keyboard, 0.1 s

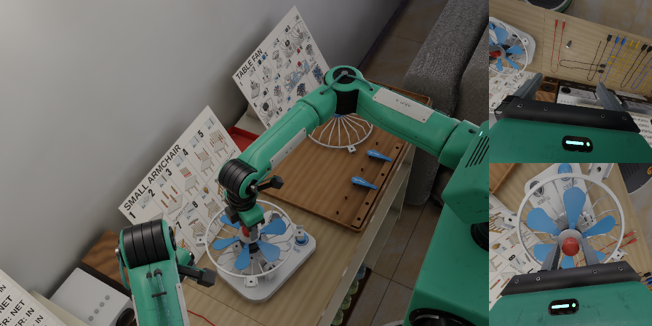R -105 1112 713, 1 100 0, 53 0 -85, 44. L -223 893 420, 0 100 0, -48 0 -88, 110. Base. Camera 1322, -8 76 64, 99 10 0

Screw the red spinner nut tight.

R> x40
